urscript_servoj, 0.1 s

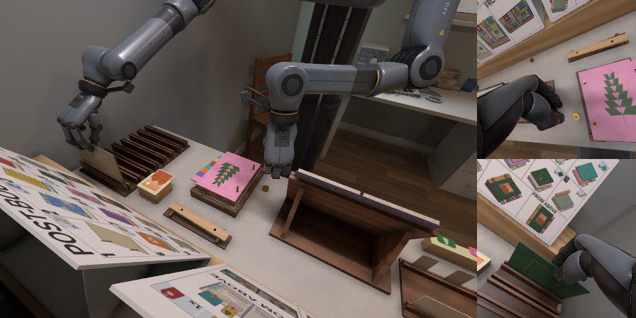R joints 42 29 -44 39 55 -27 0, 717 -317 139, 5 1 -100, 98 17 5, 0, tips 16 41 123, 24 54 124, 6 54 125, -13 41 59. L joints 12 18 -44 94 9 -92 81, 447 96 140, -39 -20 -90, -71 -55 43, 10, tips 17 -33 124, 25 -60 124, 6 -61 125, -14 -61 121. Torso joints 930. Base. Camera 861 274 513, -64 -43 -64, -61 79 8
servoj([0.7247, 0.5120, -0.7667, 0.6862, 0.9621, -0.4647, 0.0073]) # right
rq_move(255) # right
set_thumb([0.016, 0.041, 0.123]) # right
set_index([0.024, 0.054, 0.124]) # right
set_middle([0.006, 0.054, 0.125]) # right
set_ring([-0.013, 0.041, 0.059]) # right
servoj([0.2012, 0.3089, -0.7706, 1.6356, 0.1551, -1.6039, 1.4216]) # left
rq_move(228) # left
set_thumb([0.017, -0.033, 0.124]) # left
set_index([0.025, -0.060, 0.124]) # left
set_middle([0.006, -0.061, 0.125]) # left
set_ring([-0.014, -0.061, 0.121]) # left
set_torso([0.930])
set_base([0.000, 0.000, 0.0000])

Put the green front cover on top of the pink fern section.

servoj([0.6868, 0.5533, -0.7520, 0.8000, 0.8784, -0.5067, 0.1001]) # right
set_thumb([0.023, 0.075, 0.104]) # right
set_index([0.022, 0.035, 0.115]) # right
set_middle([0.006, 0.035, 0.114]) # right
set_ring([-0.013, 0.042, 0.058]) # right
servoj([0.1998, 0.3094, -0.7709, 1.6378, 0.1542, -1.6044, 1.4221]) # left
rq_move(227) # left
set_thumb([0.016, -0.033, 0.124]) # left
set_index([0.024, -0.060, 0.124]) # left
set_middle([0.006, -0.060, 0.124]) # left
set_ring([-0.013, -0.061, 0.121]) # left
set_base([0.000, 0.000, -0.0001])
